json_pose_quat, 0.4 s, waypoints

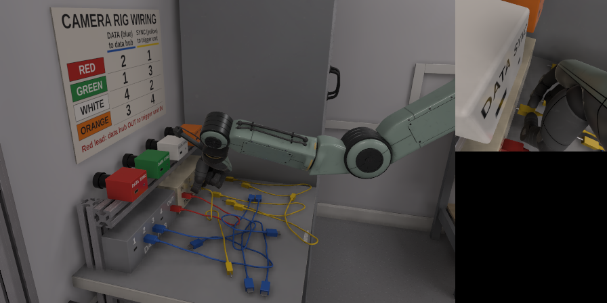R 787 246 35, 33 21 -92, 19 -97 -15, 0, tips 22 42 128, 27 67 131, 8 54 76, -14 51 68. Camera 196 963 512, 53 -77 -36, -83 -56 0
{"arm": {"position": [0.787, 0.246, 0.035], "rotation": [0.092, -0.977, -0.083, -0.176], "gripper": 0.000, "thumb": [0.022, 0.042, 0.128], "index": [0.027, 0.067, 0.131], "middle": [0.008, 0.054, 0.076], "ring": [-0.014, 0.051, 0.068]}}

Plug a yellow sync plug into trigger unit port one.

{"arm": {"position": [0.798, 0.251, 0.037], "rotation": [0.087, -0.979, -0.088, -0.162], "thumb": [0.026, 0.066, 0.114], "index": [0.030, 0.043, 0.114]}}
